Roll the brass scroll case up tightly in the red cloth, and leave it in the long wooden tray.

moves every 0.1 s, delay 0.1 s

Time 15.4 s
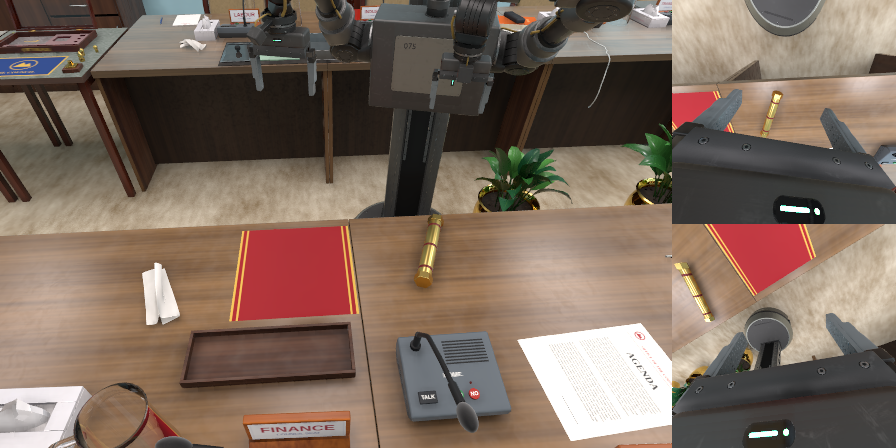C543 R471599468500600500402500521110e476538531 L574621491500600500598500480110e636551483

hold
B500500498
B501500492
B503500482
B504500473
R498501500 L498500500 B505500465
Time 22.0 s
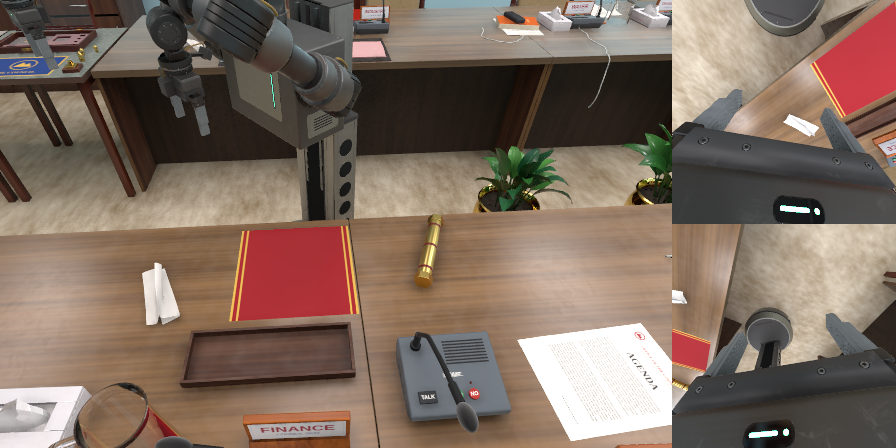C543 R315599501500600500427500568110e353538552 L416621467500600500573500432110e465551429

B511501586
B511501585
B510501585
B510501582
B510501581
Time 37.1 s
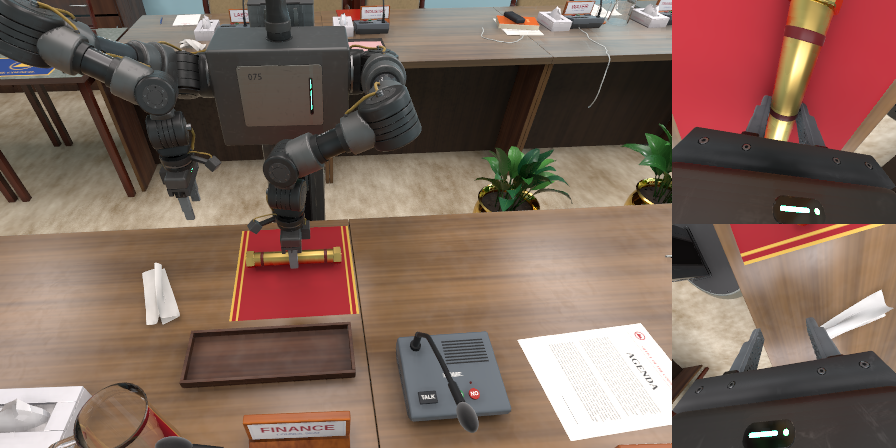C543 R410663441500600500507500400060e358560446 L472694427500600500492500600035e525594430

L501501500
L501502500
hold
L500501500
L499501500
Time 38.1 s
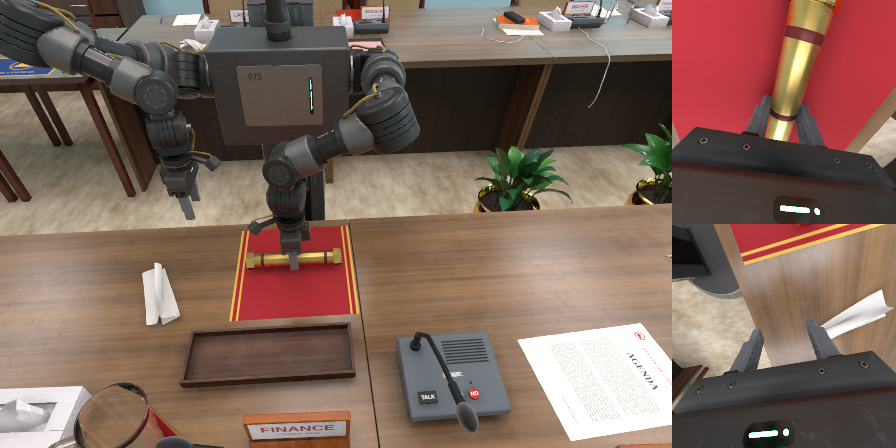C543 R410663441500600500507500400060e358560446 L472696428500600500492500600035e524595429

hold
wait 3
R504502501500500500485 L501500500500500500520
R508505503
R513507504
R515507504 L500499500
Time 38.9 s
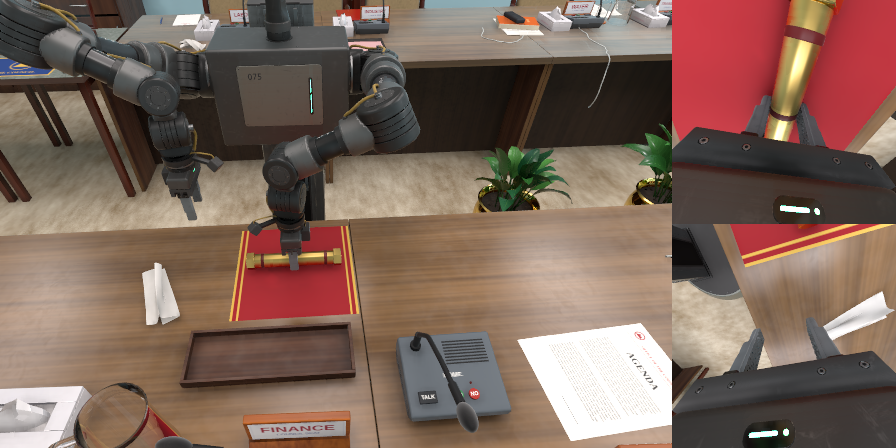C543 R412664442500600500507500400053e362561444 L472696427500600500492500600051e524595429

R516508504 L500494500
R517510505 L500487501
R519512506 L500483501
R520512507 L501483501
R520513506 L501484500
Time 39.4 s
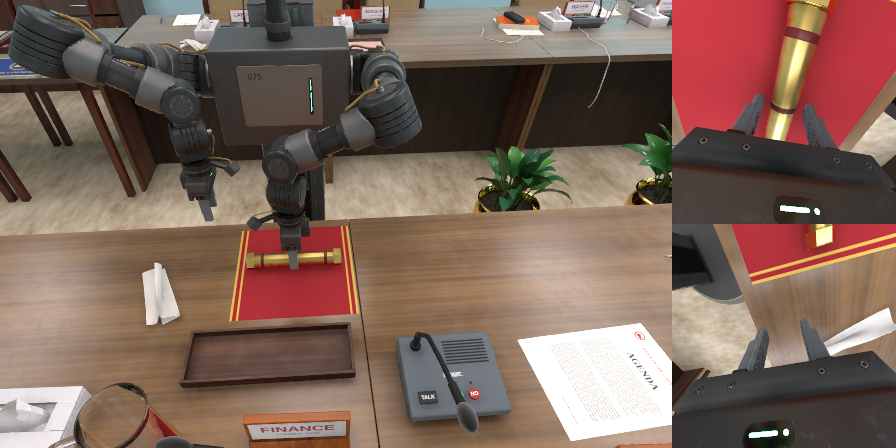C543 R422669445500600500507500400045e373564437 L472690428500600500493500600055e525591430

R519515505 L501485501
R517515504e525510489 L502489503
R516515504e525510490 L504492505
R517515504e524511491 L512494511
R518515504 L520495518
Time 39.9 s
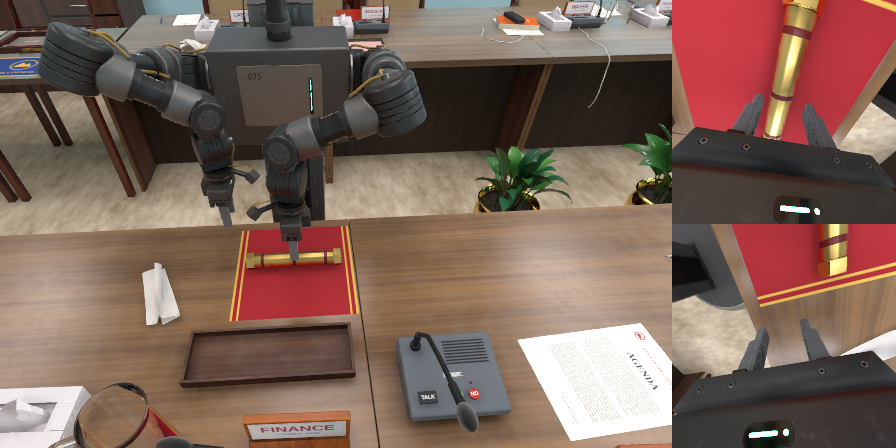C543 R431677447500600500507500400045e387570431 L473684429500600500492500600055e528586431

R516515503 L526496524
R513515503 L528497527
R511516503 L526500525
R510515503 L521504522500500500490
R509514502 L517507520
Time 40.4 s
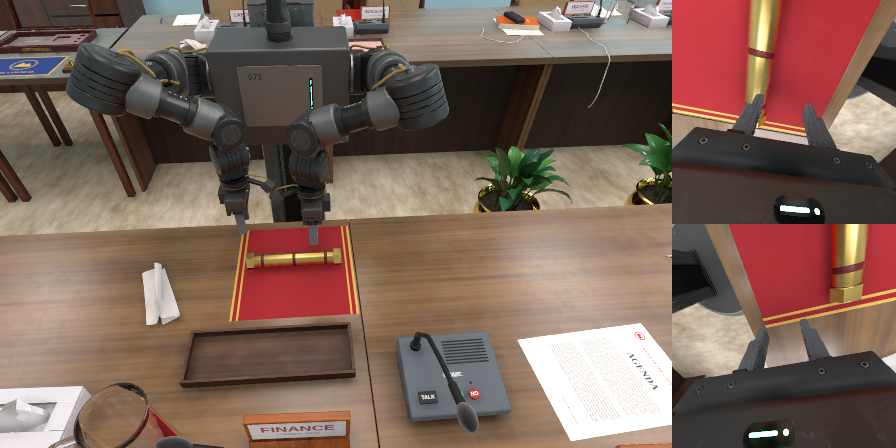C543 R438685449500600500507500400045e397577428 L486683442500600499492501600055e540585432

R507514502 L515510518
R506513501 L513512516
R506512501 L512514514e503510498
R505512501 L511516513e502512498
R503511501 L511518511e503515497
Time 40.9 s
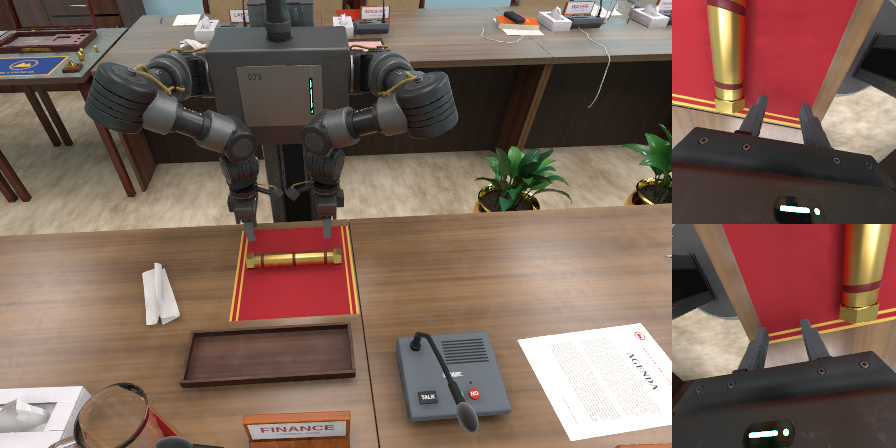C543 R442692450500600500507500400045e402584426 L493689450500600499492501600045e542591432

R502509501 L508518509
R502507500 L506516508
L503511506
hold
hold
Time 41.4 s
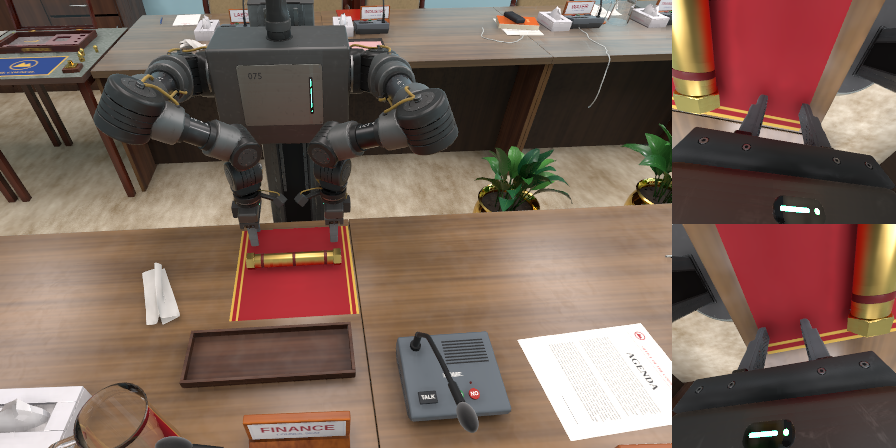C543 R443696450500600500507500400045e403587425 L496697455500600499492501600045e543597430

R500500501
hold
R500501500 L500501500
R500502500 L500502500
R500502500 L500502500
R500502500 L500502500
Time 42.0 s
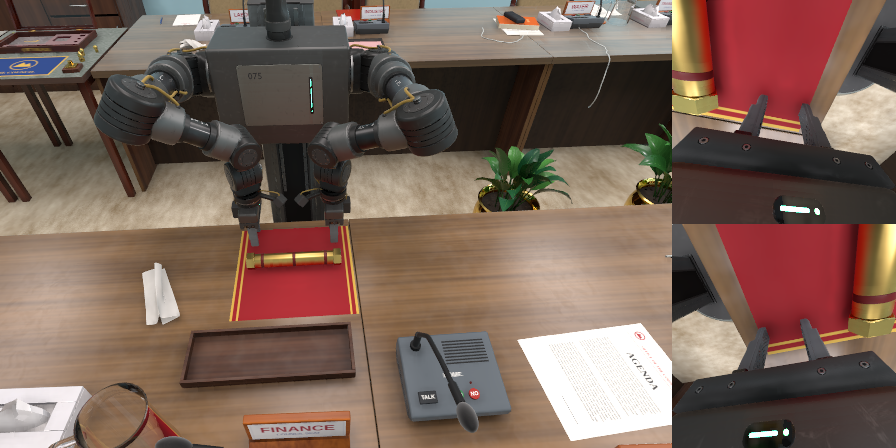C543 R443697450500600500507500400045e403588425 L496697455500600499492501600045e543598430

R500502500 L500502500
R500503500 L500503500
R500503500
R500503499
L500502500
R500503499500500500496 L500502500500500500496
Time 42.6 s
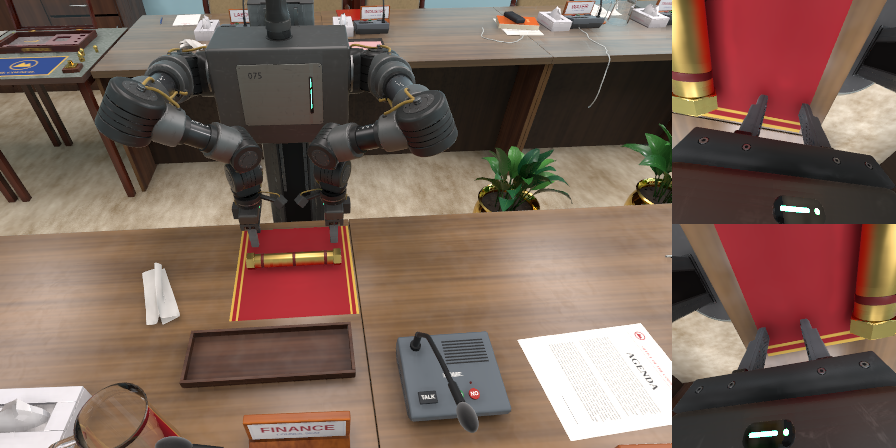C543 R443697450500600500507500400045e403589424 L496697455500600500493500600045e543598430

R500502499 L501502499
R500502498500500500490 L501502498500500500490
R500502497 L501502497
R500502497500500500497 L500502497500500500497
R500502497 L500502496
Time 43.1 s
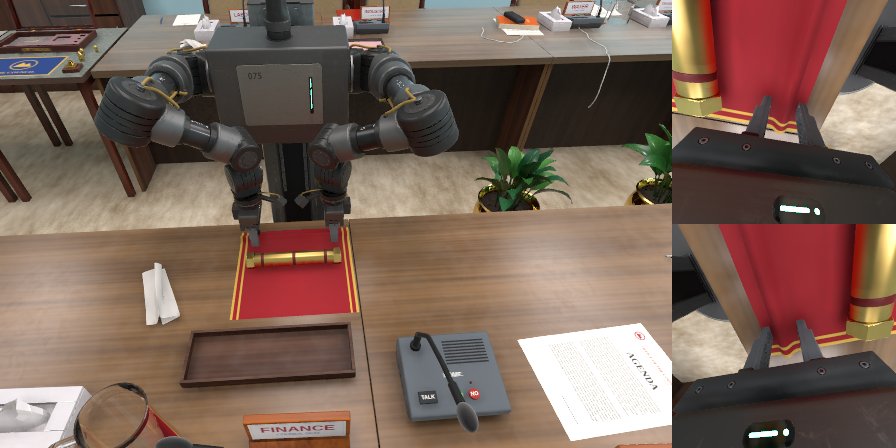C543 R443697450500600500507500400032e403589424 L497697454500600500493500600032e544598431

R500502497500500500495 L500502496500499500495
R500502497 L500503496
R500502497500500500496 L501502497500500500496
R500502497 L501502497
R500503496500500500495 L501502497500500500495
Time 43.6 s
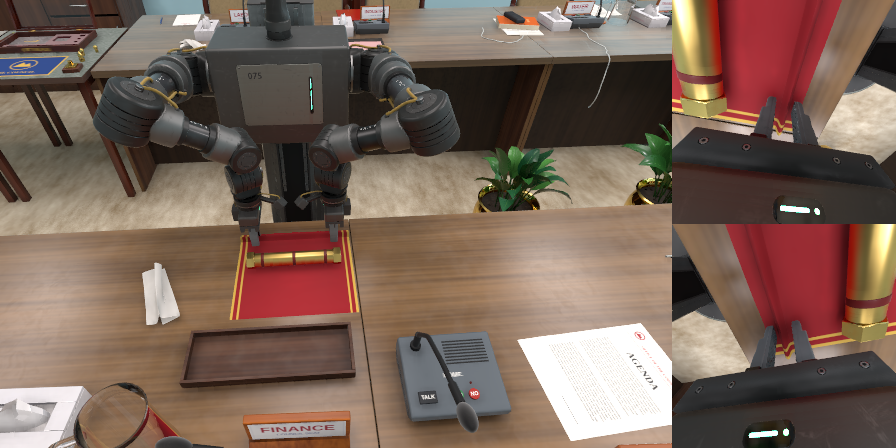C543 R443697448500600500507500400023e402589424 L497697453500600500493500600023e545598431

R500502496 L500503496
R500502497500500500496 L500503497500500500496
R500502497 L500502496
R500503497500500500496 L501502497500500500495
R500503497 L501502496
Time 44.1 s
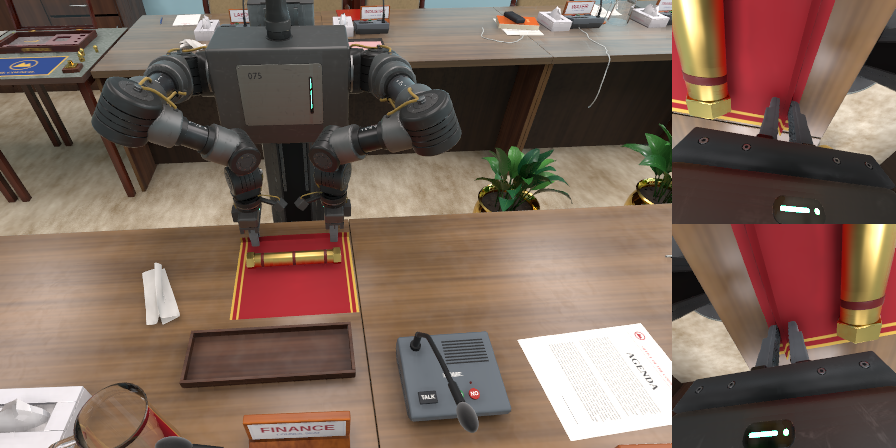C543 R443697447500600500507500400010e402589424 L497697451500600500493500600009e545598431

R500502497500500500497 L500503497500499500497
R500502497 L500503497
R500502497500500500495 L500502497500500500495
R500503496 L500502496
hold
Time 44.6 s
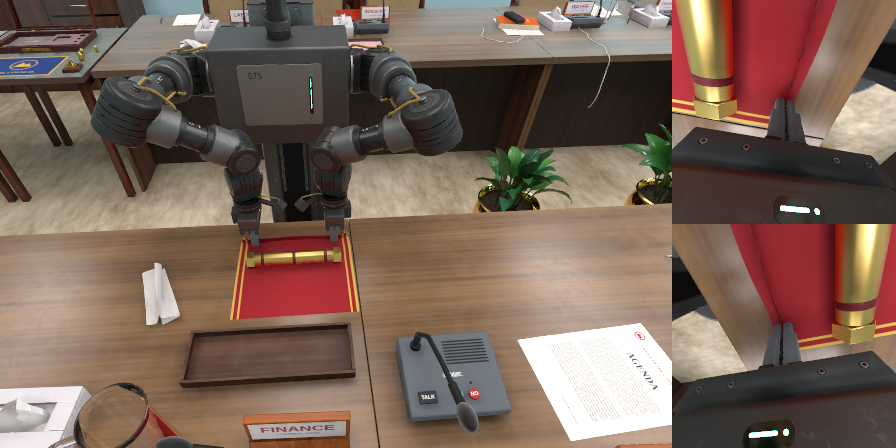C543 R444697446500600500507500400002e401589424 L497697450500600500493500600002e546598431

R499502498 L501503498
hold
hold
hold
hold
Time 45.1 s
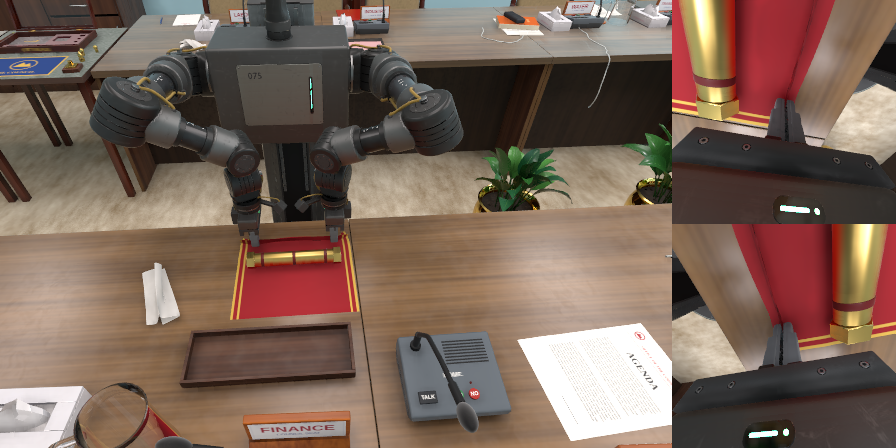C543 R443697446500600500507500400002e401589424 L497697450500600500493500600002e546598431

hold
hold
hold
hold
hold
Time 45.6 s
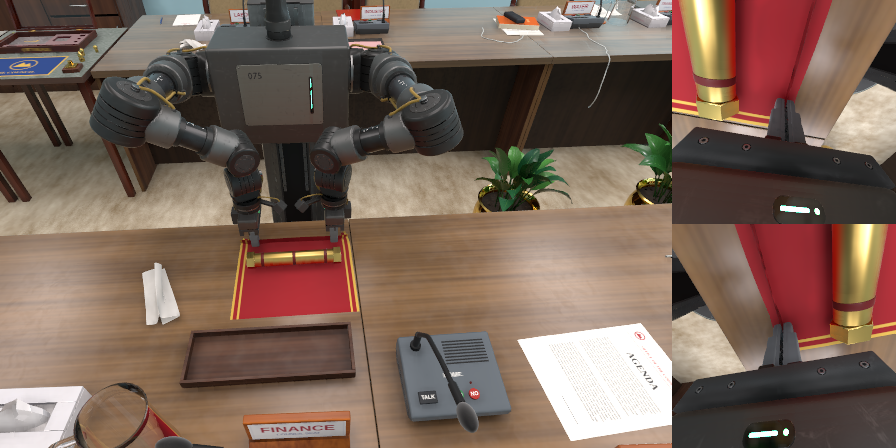C543 R443697446500600500507500400002e401589424 L497697450500600500493500600002e546598431

hold
hold
hold
hold
hold
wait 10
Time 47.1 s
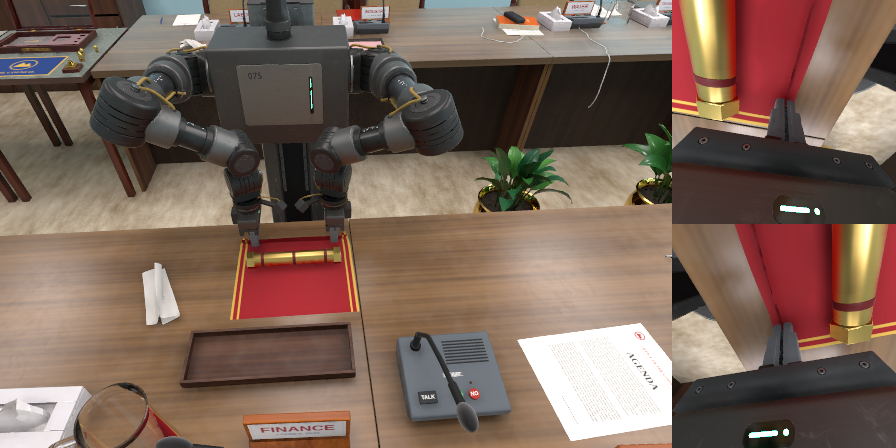C543 R443697446500600500507500400002e401589424 L497697450500600500493500600002e546598431

hold
hold
hold
hold
hold
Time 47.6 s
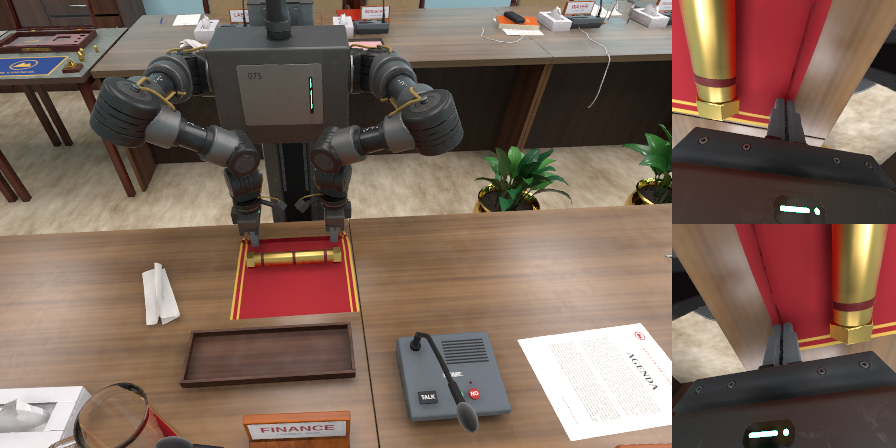C543 R443697446500600500507500400002e401589424 L497697450500600500493500600002e546598431

hold
hold
hold
hold
hold
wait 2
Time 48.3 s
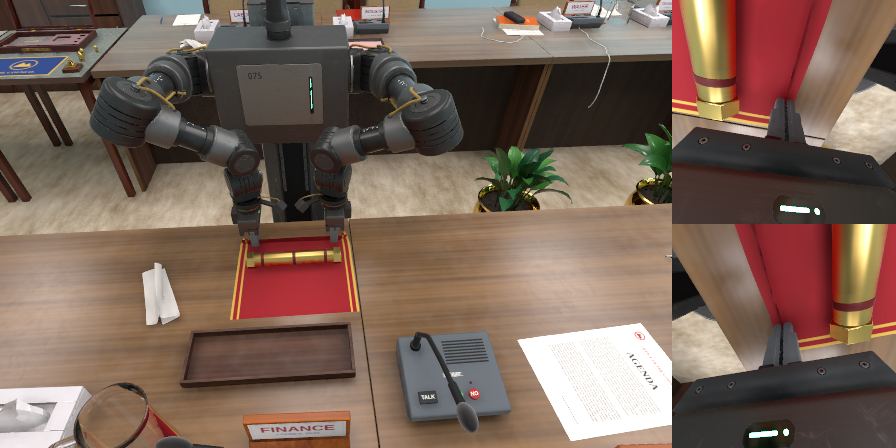C543 R443697446500600500507500400002e401589424 L497697450500600500493500600002e546598431

hold
hold
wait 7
R500502499 L500502499
R500498498 L501498498501500500500
R500493497502500500500 L501494497502500500500
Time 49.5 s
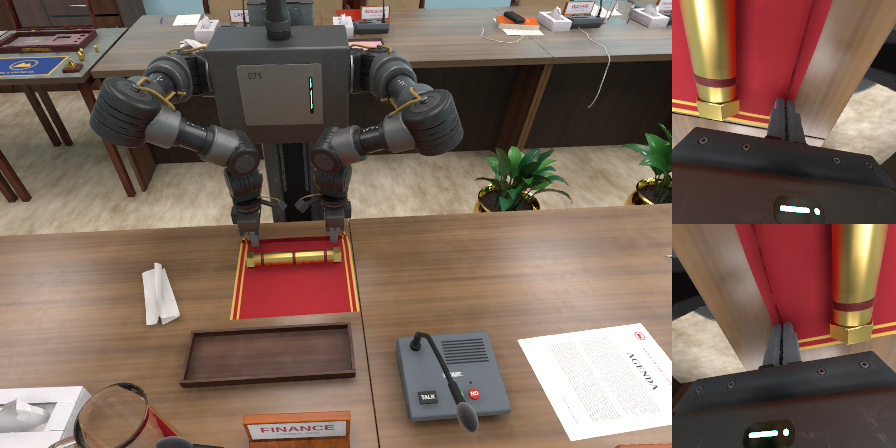C543 R444697446500600500507500400002e401588424 L497697450500600500493500600002e546598431

R500489497504500500500 L501490497504500500500
R500487497505500500500 L500487498505500500500
R500487497507500501500 L500486496507500500500
R500487495509500501500 L501487494509500501500
R500487493511500500500 L501487492510500501500
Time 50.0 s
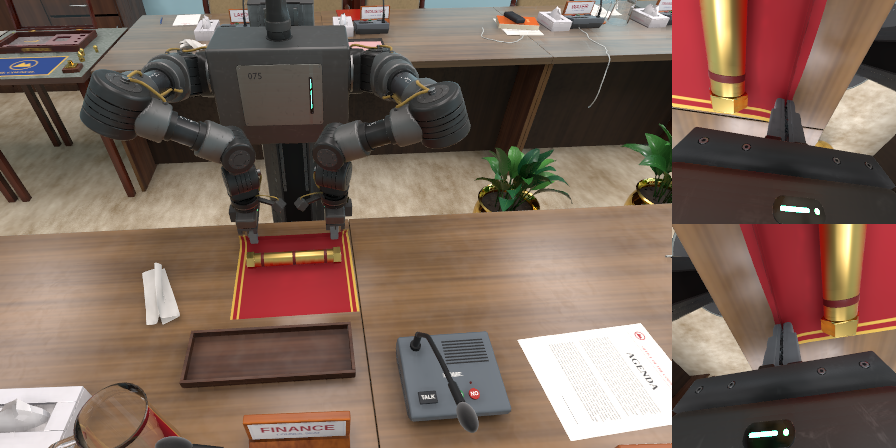C543 R444691444499600509507509401002e396584425 L497691448500600509493491599002e551593433

R501487491512500500500 L500487491511500501500
R500488490512500501500 L500488491512500500500
R499488489512500501500 L501488490512500500500
R500490489512500501500 L501490488512500501500
R501492489511500501500 L500494488512500501500
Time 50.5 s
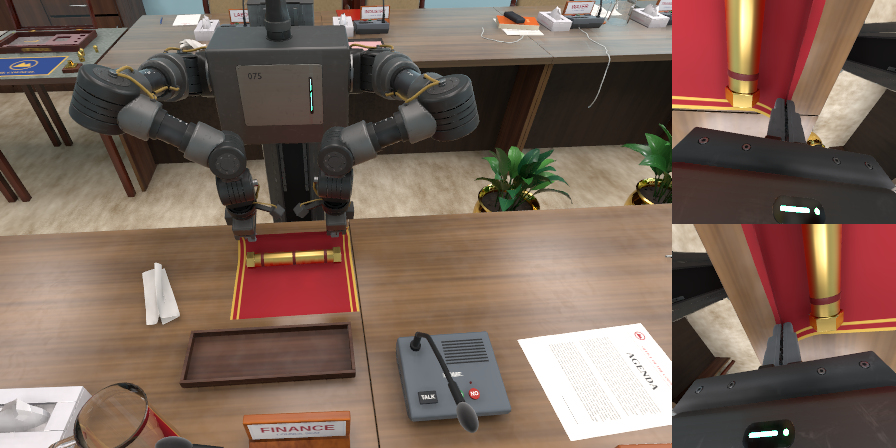C543 R444685438498595530507530405002e393583426 L498685443498596529493470595002e553591434

R501495489511500501500 L499496488512500500500
R500497490510500501500 L499497489510500500500
R500499491509500501500 L499498491509500500500
R501500491508500501500 L500499493508500500500
R501500494505500500500
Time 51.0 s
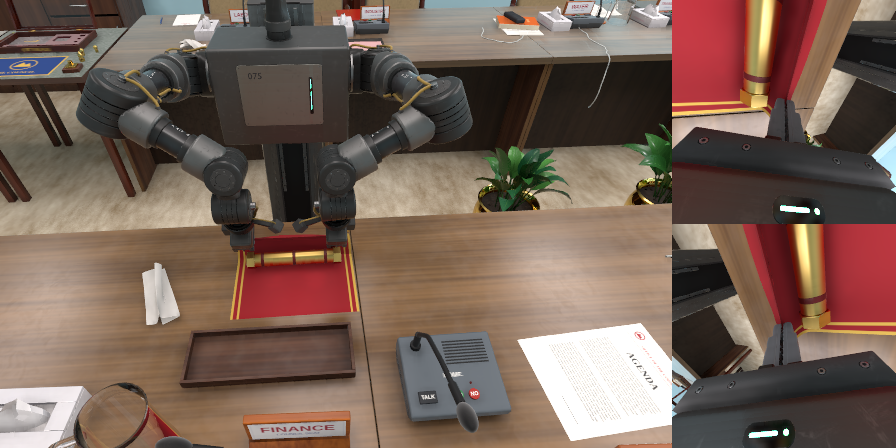C543 R444682433497588547506547412002e398586425 L497683437497588547494453588002e548592432

L500500498
L500500500500500500500
hold
hold
hold
